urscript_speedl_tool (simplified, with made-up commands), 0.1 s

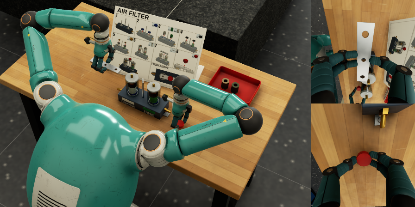R 99 1454 1105, 0 100 0, 50 0 86, 27, tips 0 -22 145, 12 22 146, -12 22 146. L -207 1326 1302, 0 100 0, 50 0 86, 22, tips 0 21 128, 12 -18 130, -12 -18 130. Base. Camera 2337, 0 77 64, 100 0 0

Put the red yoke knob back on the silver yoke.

right: speedl(in_tool([-0.002, -0.006, -0.069, 0.00, 0.00, 0.00]), a=5)
right: rq_move(231)
right: set_thumb([0.000, 0.000, 0.000])
right: set_index([0.000, 0.000, 0.000])
right: set_middle([0.000, 0.000, 0.000])
left: speedl(in_tool([-0.224, 0.039, -0.025, 0.00, 0.00, 0.00]), a=5)
left: rq_move(239)
left: set_thumb([0.000, 0.000, 0.000])
left: set_index([0.000, 0.000, 0.000])
left: set_middle([0.000, 0.000, 0.000])
set_base([0.000, 0.000, 0.00])
